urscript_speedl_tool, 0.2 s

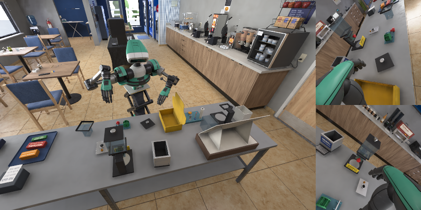R -371 589 859, 0 100 0, 16 0 -99, 96, tips 15 -12 123, 21 106 124, 4 106 125, -13 107 122, -28 104 102. L 45 746 1030, 0 100 0, 63 0 77, 96, tips 15 24 116, 21 -118 117, 4 -119 118, -13 -119 114, -28 -116 94. Base. Camera 963, 0 61 79, 100 1 0

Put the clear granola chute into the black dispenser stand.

speedl(in_tool([0.000, 0.000, 0.000, 0.00, 0.00, 0.00]), a=5) # right
rq_move(0) # right
set_thumb([0.000, 0.000, 0.000]) # right
set_index([0.000, 0.000, 0.000]) # right
set_middle([0.000, 0.000, 0.000]) # right
set_ring([0.000, 0.000, 0.000]) # right
set_little([0.000, 0.000, 0.000]) # right
speedl(in_tool([0.000, 0.000, 0.000, 0.00, 0.00, 0.00]), a=5) # left
rq_move(0) # left
set_thumb([0.000, 0.000, 0.000]) # left
set_index([0.000, 0.000, 0.000]) # left
set_middle([0.000, 0.000, 0.000]) # left
set_ring([0.000, 0.000, 0.000]) # left
set_little([0.000, 0.000, 0.000]) # left
set_base([0.000, -0.031, -0.09])
